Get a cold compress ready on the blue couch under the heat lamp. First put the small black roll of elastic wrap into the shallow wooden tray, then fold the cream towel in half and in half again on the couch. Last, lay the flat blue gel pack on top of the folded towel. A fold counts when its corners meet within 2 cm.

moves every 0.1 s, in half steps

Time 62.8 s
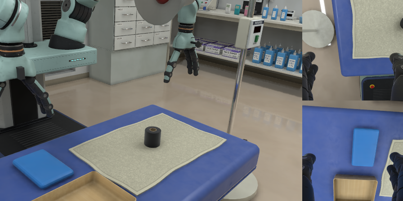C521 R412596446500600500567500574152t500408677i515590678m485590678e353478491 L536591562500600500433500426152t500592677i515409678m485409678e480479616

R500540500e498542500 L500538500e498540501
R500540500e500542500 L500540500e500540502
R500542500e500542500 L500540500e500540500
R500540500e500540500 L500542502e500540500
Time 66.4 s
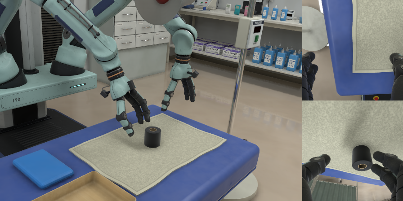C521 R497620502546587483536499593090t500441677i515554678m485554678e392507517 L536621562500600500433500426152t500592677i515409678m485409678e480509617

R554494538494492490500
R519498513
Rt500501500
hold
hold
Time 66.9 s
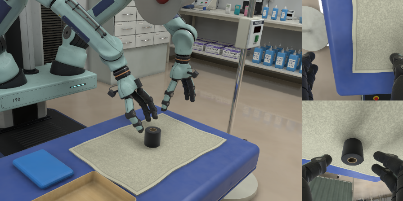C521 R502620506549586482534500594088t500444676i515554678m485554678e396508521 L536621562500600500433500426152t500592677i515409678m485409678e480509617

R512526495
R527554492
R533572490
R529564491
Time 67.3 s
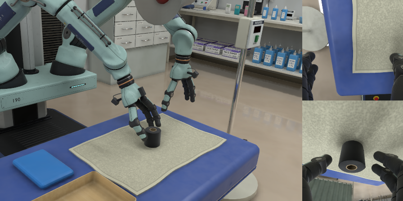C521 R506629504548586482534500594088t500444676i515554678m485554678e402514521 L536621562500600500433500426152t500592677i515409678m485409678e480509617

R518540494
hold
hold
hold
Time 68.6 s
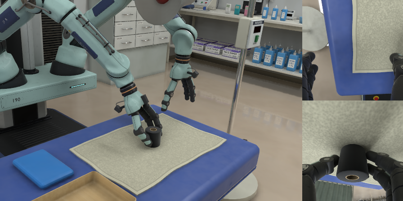C521 R508634503549585482534500594052t500461677i515536679m485536679e406518521 L536621562500600500433500426152t500592677i515409678m485409678e480509617

Rt500507498i500496499m500496499
Rt500514496i500492498m500492498
Rt500517495i500488497m500488497
Rt500515496
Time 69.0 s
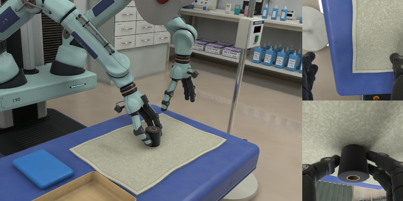C521 R508634503549585482534500594049t500465676i515536678m485536677e406518521 L536621562500600500433500426152t500592677i515409678m485409678e480509617

Rt500516496i500485497m500485497
Rt500516496
Rt500516496
hold
hold
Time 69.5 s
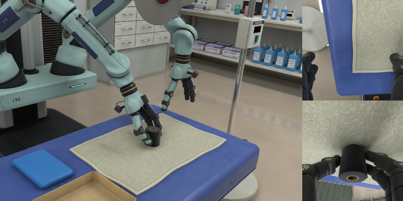C521 R508634503549585482534500594044t500466676i515533677m485532677e406518521 L536621562500600500433500426152t500592677i515409678m485409678e480509617

R497458489 Lt500498500i500502500m500502500
R490422475 Lt500495500i500505500m500505500
R476416447 Lt500492500i500508500m500508500
R465444425500502500500t500516496i500486497m500488498 Lt500490500i500510500m500510500
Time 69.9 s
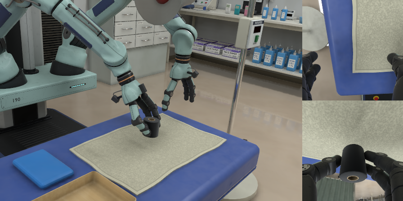C521 R505621496549585482535500594042t500467676i515532677m485531677e398513516 L536621562500600500433500426146t500585677i515417678m485417678e480509617

R458470405 L500500500t500489500i500510500m500510500
R454488396 Lt500491500i500510500m500510500
R451500391 Lt500493500i500510500m500510500
R451502391 Lt500495500i500511500m500511500
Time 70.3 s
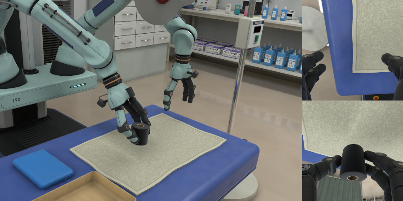C521 R495619475549585481535500594041t500468676i515531678m485531678e387514504 L536621562500600500433500426122t500574677i515430678m485430678e480509617

R453498391 Lt500495500i500511500m500511500
R451498391500502500500 L495500497t500494500i500511500m500511500
R451500391 L467502477495500495500t500493500i500511500m500511500
R451500391 L437502457490500489500t500492500i500511500m500511500
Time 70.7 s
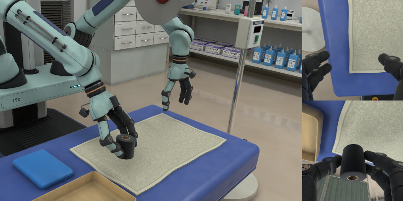C521 R485618452548585481536500593040t500468676i515531678m485530678e377519493 L532622559502600498433500426101t500566677i515443678m485443678e478508617

R451500391500502498500 L419502446487502486500t500491500i500511500m500511500
R453500391 L417504446487502484500t500491500i500511500m500511500
R453500393 L419504446487500486500t500491500i500511500m500511500
R451502393500502500500 L417502444487500486500t500491500i500505500m500505500
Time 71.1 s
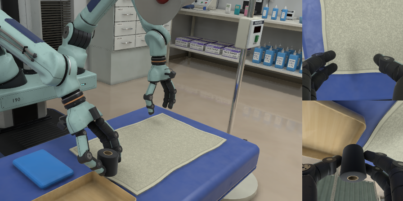C521 R475619429549585481537500593040t500468676i515531678m485530678e368527483 L515622548512599489433500426077t500555677i515456678m485456678e468500614

R454506398 L419504446487502486500t500491500i500505500m500505500
R460518407 L417504446489502487500t500491500
R469536428 L419506446489502487500t500495500i500501500m500501500
R481552454 L419504444487500486500t500494499i500507499m500507499
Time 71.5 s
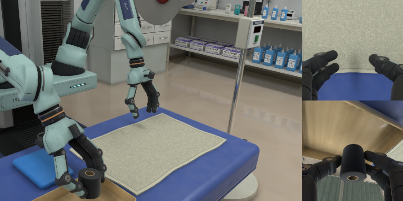C521 R467624412548585481537499593040t500468676i515531678m485530678e365538477 L498623536522596480432500427065t500546677i515459678m485459678e456495607

R488558472 L423504447487500486500t500499500i500501500m500501500e427486455
R491556479 L426504450489502487500t500496500e423490454
R495538488 L451504467
L479500486497500497500
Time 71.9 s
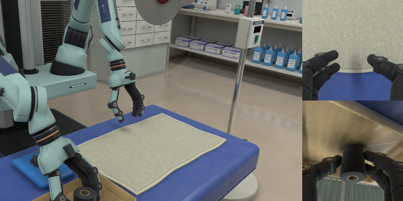C521 R465634408549585481537499593040t500468676i515531678m485530678e365546474 L485624528528592474431500427060t500542677i515460678m485460678e441492599

R500500500 L498500500
hold
hold
hold
R502496500t500513496i500489497m500491497
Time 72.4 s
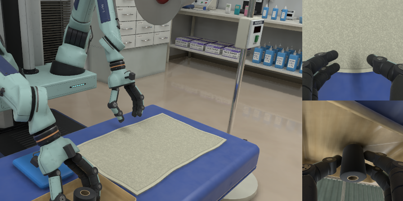C521 R465634408549585481537500593040t500468676i515531678m485530678e365546474 L485624528528592473432500427059t500542677i515460678m485460678e440492598

Rt500506499i500495499m500496499
R500496500t500499500i500501500m500501500
hold
R500496500i500501500
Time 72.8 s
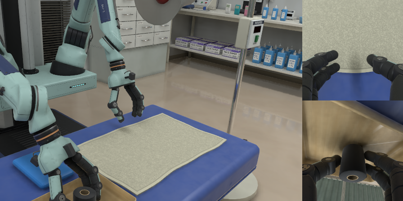C521 R465633408549585480538500593045t500465676i515533678m485532678e365546474 L485624528528592473432500427059t500542677i515460678m485460678e440492598

R497492503t500500499m500501500
R482466508t500499500i500502500m500502500
R465440516t500495500i500506500m500507500
R461422523t500490500i500510500m500511500
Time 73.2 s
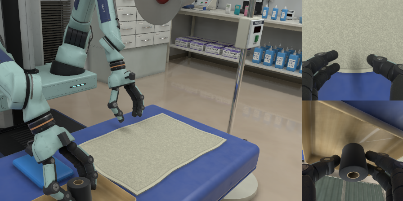C521 R460625411549585480538500593052t500462676i515537678m485537678e361539475 L485624528528592473432500427059t500542677i515460678m485460678e440492598

R475428535502502500500t500487500i500512500m500513500e463434517
R515456553502506500500e498450522
R554486571503508503500e538468528
R577504579503510503500t500499500m500502500
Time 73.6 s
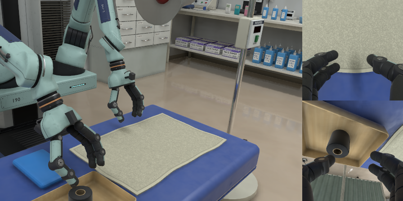C521 R466617422547586479542499591074t500451676i515547678m485547678e360528480 L485624528528592474432500427059t500542677i515460678m485460678e440492598

R579508578504512501500
R580506576502512500500
R579508578502510500500 L500500500
R579508578502510500500
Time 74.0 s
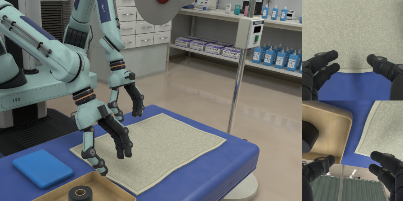C521 R482619438545586477549497587074t500451676i515548678m485548678e374525487 L485624528528592473432500427059t500542677i515460678m485460678e440492599

R578508575504510501500
R578508575504512501500
R578506575502512500500
R579506578500510500500
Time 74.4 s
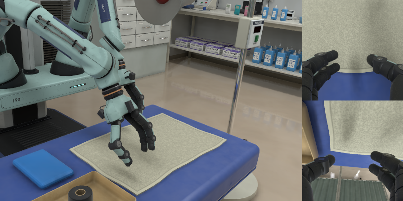C521 R499620454543587476556496583074t500451676i515548678m485548678e389526497 L485624528528592473432500427059t500542677i515460678m485460678e440492599

R580506576502510500500
R577508577502510500500
R577508577502512500500
R580508576502512500500
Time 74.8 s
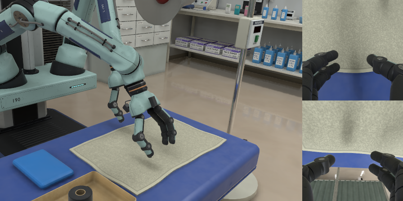C521 R515622469541588474563494578074t500451676i515548678m485548678e404530508 L485624528528592473432500427059t500542677i515460678m485460678e440492599

R580508576502510500500
R578508575502510500500
R573506572502510500500
R548504547
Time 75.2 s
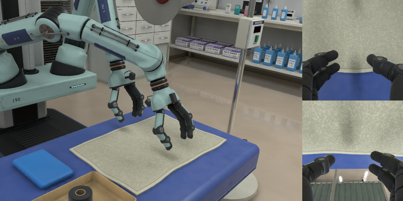C521 R531624484538589473568493573074t500451676i515548678m485548678e419541521 L485624528528592473432500427059t500542677i515460678m485460678e440492599

hold
hold
hold
R500500500
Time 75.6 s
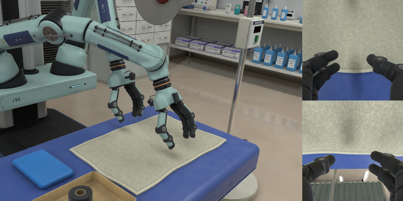C521 R532624485538588473568494573074t500451676i515548678m485548678e421543524 L485624528528592473432500427059t500542677i515460678m485460678e440492599

R500512500500500498500t500504500i500497500m500497500 L500512500502500499500
R502532500501500496500t500505500i500495500m500495500 L500532498507500498500
R502550499503500497500 L501548496509498496500
R502556499503500497500t500504500i500495500m500495500 L503554497511498497500
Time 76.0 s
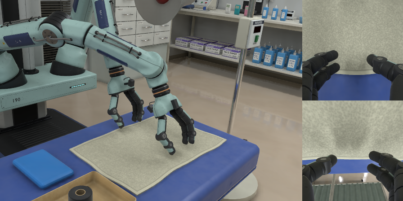C521 R532631485540588474568491573065t500455676i515543678m485543678e421546523 L485631527530593478432505427059t500542677i515460678m485460678e439496593

R500548500t500506500i500495500m500496500 L503548497509498496500
R500538500500498498500t500501500i500499500m500499500 L502540500
R500522500500498498500t500503500i500497500m500497500 L500524500
Rt500499500i500500501m500499500 L500514502t500501500
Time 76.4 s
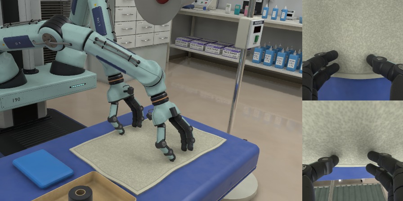C521 R532636485541587474567490573059t500459676i515541678m485540678e421549521 L486636527531593481433507426059t500541677i515460678m485459678e437501586

R500514500t500498501i500499500
Lt500502500
hold
Rt500500501i500498500m500499500 Lt500499501i500502500m500502500
R500512500t500504500i500495500m500495500 L500510502t500496501i500505500m500505500
R500508500502500499500 L500508502
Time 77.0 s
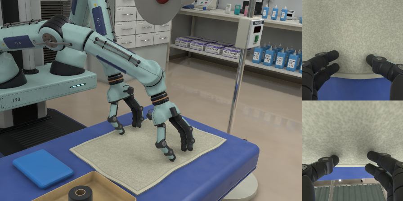C521 R532636485541587474567490573056t500460676i515539678m485538678e421549522 L486636527531593481433507426056t500540677i515463678m485460678e437501586

Rt500504500i500495500m500495500 L501508502502500499500t500495500i500506500
Rt500504500i500495500m500495500 Lt500495500i500506500m500505500
R500508502502498499500t500504500i500495500m500495500 Lt500495500i500506500m500505500
R500508502504500499500t500504500i500495500m500495500 L501510502504500499500t500495500i500506500m500505500
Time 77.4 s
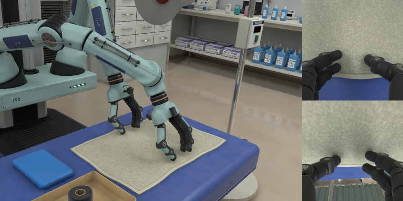C521 R532636485542587475567489574047t500464676i515535678m485532678e421548521 L486636527532593481433508427047t500536677i515469678m485463678e437501586

R498508500504500499500t500504500i500495500m500495500 Lt500495500i500506500m500505500
R500510500t500504500i500495500m500495500 Lt500495500i500506500m500505500
R500510500502500499500t500504500i500495500m500495500 Lt500495500i500506500m500505500
Rt500504500i500495500m500495500 L501508502503500497500t500495500i500506500m500505500
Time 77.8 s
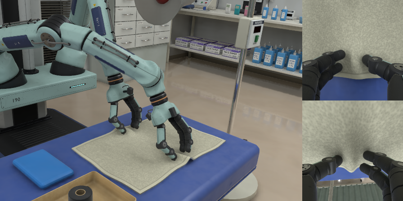C521 R532636485543587476567488573038t500468676i515531678m485526678e420548520 L486636527532593482433509427037t500531676i515477678m485467678e437501586

R500510500504500499500t500504501i500495500m500495500 Lt500495500i500506500m500505500
Rt500504501i500495500m500495500 Lt500495500i500506500m500505500
R500510502502500499500t500504500i500494499m500495500 L501508502504498499500t500496500i500506500m500505500
R500510502503500497500t500505500i500494500m500495500 Lt500496500i500506499m500505500
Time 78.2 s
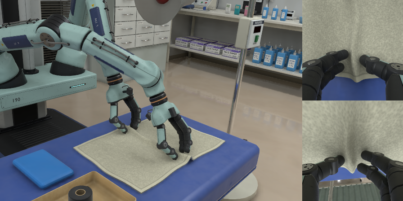C521 R532636485544587476567486573028t500472676i515526678m485520678e420548519 L486636527533593484433511427026t500525676i515484678m485471678e435501585

R498510500505500497500t500505500m500495500 L500508502502500499500t500496500i500506499m500505500
Ri500495500m500495500 L501508502503500497500t500496501i500505500m500505500
R500510502504498499500t500504500i500494499m500495500 L500508502t500496501i500504500m500505500
R500510502505498497500t500504500m500495500 L500508502504500499500t500496500i500504500m500505500
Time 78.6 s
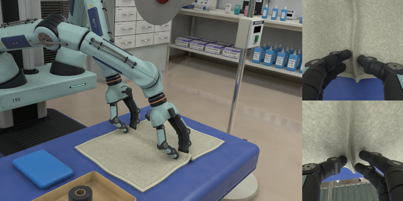C521 R532636485545587479566483573018t500478676i515522678m485514678e419547518 L486636527535592485433513427016t500520676i515489678m485475678e433502584

R500510500505500497500i500494500m500495500 L501510502505500497500t500495500i500505500m500505500
R500508500505500497500t500503501m500495500 Li500505500m500505500
Rt500503501i500495500m500495500 L500508502503500497500t500496501i500505500m500505500
Rt500504501i500494500m500495500 L501508502505500497500t500496501i500506500m500506500
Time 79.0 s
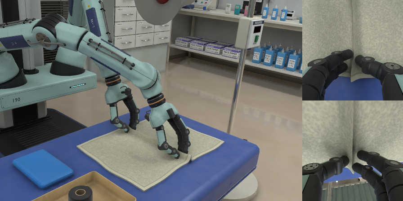C521 R532636485547586481566480573010t500482677i515518679m485510679e418547516 L486636527537592486433516427009t500516677i515492679m485478679e432502582

Rt500504500i500494499m500494499 L500508502505500497500t500501500i500506499m500506500
R500510500t500505500i500493499m500493499 L500510502505500497500i500503498m500507499
Rt500501499i500493499 Li500503498m500507499
Ri500496499m500498499 Lm500507499
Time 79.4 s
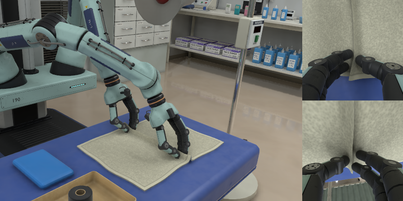C521 R532636485547586481566480573007t500482677i515515679m485508680e418547516 L486636527538592488434519428008t500517676i515492679m485482679e430503581

Rt500512495i500490496m500489495 Lt500496499i500506498m500505498
Rt500523490i500483492m500482491 Lt500486495i500514494m500513495
Rt500530485i500477489m500476487 L500510502t500476489i500522489m500520491
Rt500528486m500476488 Lt500474487i500524488m500521491
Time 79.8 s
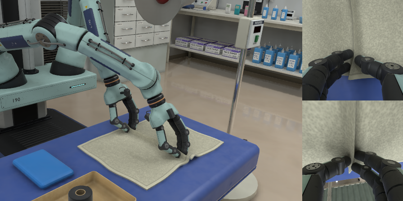C521 R532636485547586481566480573001t500486676i515511677m485507679e418547516 L486636527538592488434519428003t500515676i515493679m485486677e430503581

hold
hold
R503500505505500495500e494502484 L505498505
R508486508513502491500 L510486511502500500500
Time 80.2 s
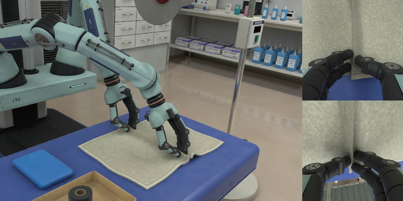C521 R532636485549585483566477572000t500486676i515510677m485508679e417547515 L486636527538592489434519428002t500515676i515493679m485488677e430502581

R517464515520502485500i500482492 L518464519t500475487
R526442521524502479500 L523442524500502500500m500517492
R531424524527502476500 L530424530498504501500e535452573
R536412528527502474500 L536414536
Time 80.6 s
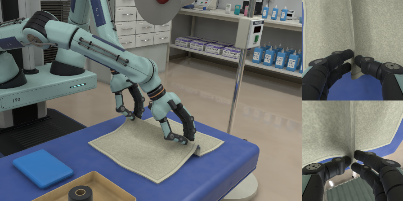C521 R538623490561579496562456565000t500486676i515510677m485508679e412545509 L492623533538592488432518429002t500515676i515493679m485488677e434495591

R540404529530502472500 L540408537500502502500
R540400531530502470500 L539406535502504500500
R538402528533502469500 L539408535505504497500
R536402530536502466500 L538406536508504494500
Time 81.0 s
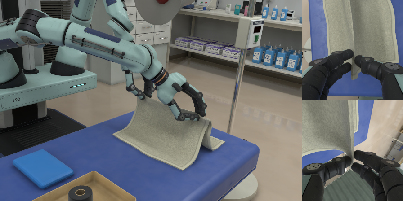C521 R547603497576565510552431551000t500487676i515510677m485508679e408543505 L500604540538592488431520431002t500515676i515493679m485488677e439486609

R534402527536502464500 L537406534510502492500
R535404525534502463500 L537408532511502490500
R533408525531502467500 L535416532510502492500
R530418522528502470500 L532424529510502492500
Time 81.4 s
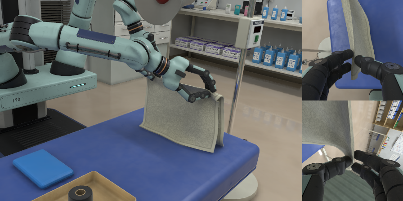C521 R554583503588542521534412532000t500487675i515510677m485508679e404547499 L508585547543590493431528434002t500515676i515493679m485488677e438482619

R525432517523502475500 L525438523508502494500
R520448509518502480500 L520452518505500495500
R515464508512502485500 L515468512505500497500
R509478504509500490500 L508480508
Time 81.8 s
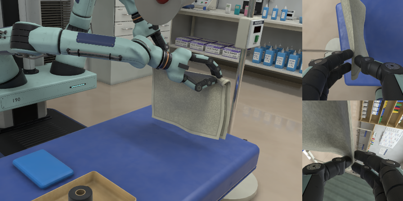C521 R558573506593529524524405522000t500487675i515510677m485508679e404551498 L512576550546589495431532435002t500515676i515493679m485488677e438480624

R504488499
hold
hold
hold
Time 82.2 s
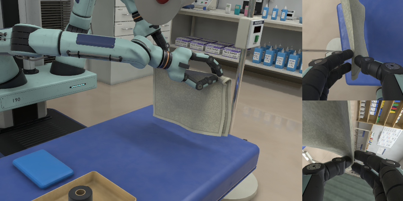C521 R558572506593527525522405521000t500487675i515510677m485508679e405552497 L513575551546589495431533435002t500515676i515493679m485488677e438480624

R500500498
hold
R500500498500502500500
hold
